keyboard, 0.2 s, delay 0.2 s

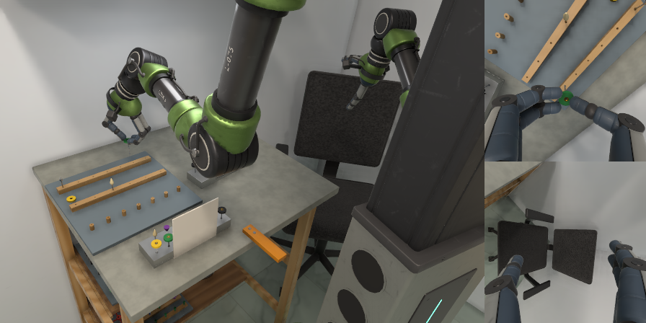R 359 368 1024, -16 65 74, -7 -76 65, 126, tips 0 -75 146, 12 74 147, -12 74 147. L -272 521 842, 0 100 1, -97 -1 23, 10, tips 0 14 128, 12 -12 131, -12 -12 131. Base. Camera 629, 5 55 83, 100 -9 0

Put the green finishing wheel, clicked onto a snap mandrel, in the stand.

L> d44 f1 w15 x10
